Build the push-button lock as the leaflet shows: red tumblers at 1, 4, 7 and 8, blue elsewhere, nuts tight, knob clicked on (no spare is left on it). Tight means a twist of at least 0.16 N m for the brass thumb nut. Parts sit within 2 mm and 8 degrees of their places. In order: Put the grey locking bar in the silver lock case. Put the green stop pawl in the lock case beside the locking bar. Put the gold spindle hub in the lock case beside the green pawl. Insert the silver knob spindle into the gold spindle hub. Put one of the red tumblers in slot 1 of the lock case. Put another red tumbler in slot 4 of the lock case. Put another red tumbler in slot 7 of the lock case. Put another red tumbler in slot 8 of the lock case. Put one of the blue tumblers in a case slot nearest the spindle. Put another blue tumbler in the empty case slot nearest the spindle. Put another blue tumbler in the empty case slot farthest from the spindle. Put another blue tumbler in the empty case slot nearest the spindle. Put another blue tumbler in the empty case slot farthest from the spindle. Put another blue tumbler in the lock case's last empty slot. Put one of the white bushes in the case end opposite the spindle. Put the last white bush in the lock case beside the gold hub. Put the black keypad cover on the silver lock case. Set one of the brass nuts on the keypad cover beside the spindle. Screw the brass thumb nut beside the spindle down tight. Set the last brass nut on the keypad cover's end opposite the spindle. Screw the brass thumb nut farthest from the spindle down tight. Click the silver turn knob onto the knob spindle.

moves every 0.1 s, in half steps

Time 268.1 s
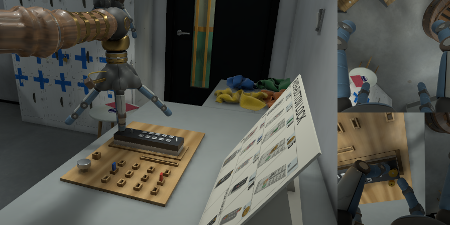C520 R468586450503600501475500597031t500475679i646500657m500525679r355500658e422514354 L435534584500600500494500400195t500610679i610500679m500390679r390500679e434474481

hold
hold
R498502500
R500506500
R500510500
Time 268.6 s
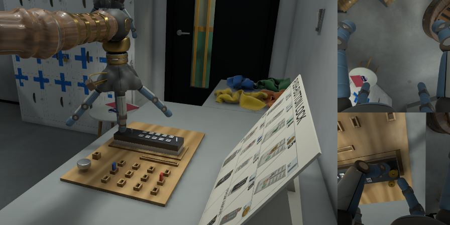C520 R468587450503600501475500597031t500475679i646500657m500525679r355500658e422515355 L435534584500600500494500400195t500610679i610500679m500390679r390500679e434474481

R500508498
R498506498
hold
R498500500
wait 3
Rt500505500m500495500
